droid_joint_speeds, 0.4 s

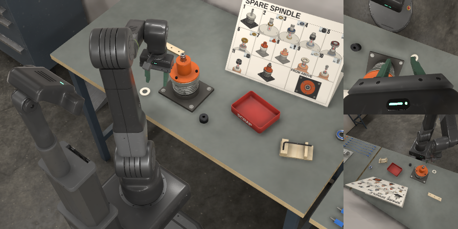R joints -36 13 103 7 67 9, 355 167 137, -11 6 -99, -40 91 10, 54. Torso joints 421. Base. Camera -405 -671 1349, 43 45 -78, 64 -77 -9

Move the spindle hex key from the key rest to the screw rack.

[0.75, -0.02, -0.01, -0.08, 0.43, -1.67, 0.51, 0.000, 0.000, 0.000, 0.000]
